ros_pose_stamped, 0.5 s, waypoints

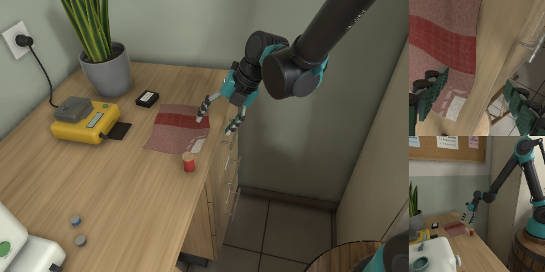R 634 -415 783, 49 7 -87, -86 -12 -50, 77. Camera 446 192 1343, 25 -68 -69, -96 -28 -7
pose: {position: {x: 0.6342, y: -0.4149, z: 0.7831}, orientation: {x: -0.728, y: 0.636, z: -0.170, w: 0.194}}
gripper: {position: 0.0772}

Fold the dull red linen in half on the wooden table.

pose: {position: {x: 0.6339, y: -0.4158, z: 0.7665}, orientation: {x: -0.728, y: 0.637, z: -0.167, w: 0.190}}
